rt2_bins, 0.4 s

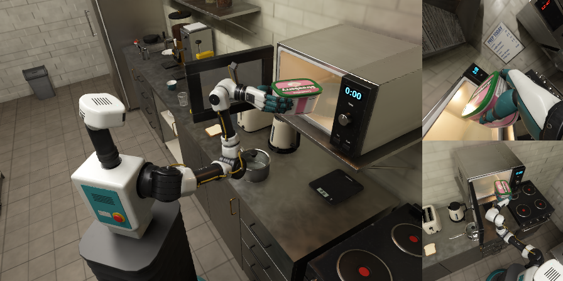R 391 -513 616, 44 -90 -6, -90 -44 2, 96, tips 14 -4 125, 19 112 118, 3 110 124, -14 108 121, -29 105 102. Camera -570 -602 1145, 74 30 -61, 31 -95 -10

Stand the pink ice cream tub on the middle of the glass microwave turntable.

0 134 123 130 129 129 131 29 128 128 128 128 128 128 128 128 128 128 128 128 128 128 128
